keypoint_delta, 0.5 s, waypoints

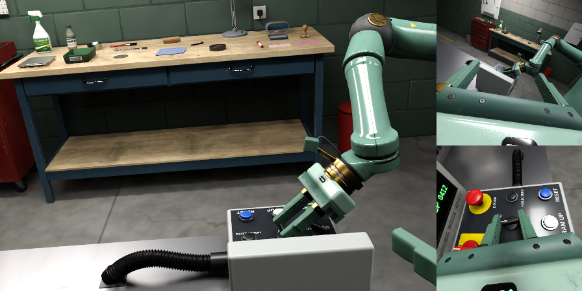R 82 471 675, -78 60 -15, -19 0 98, 34. L 193 236 328, -38 7 92, 92 -7 38, 110. Camera 1468, -3 41 91, 100 8 0

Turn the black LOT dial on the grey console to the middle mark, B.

R502496482485497569505497502 L501499500500501499500500499
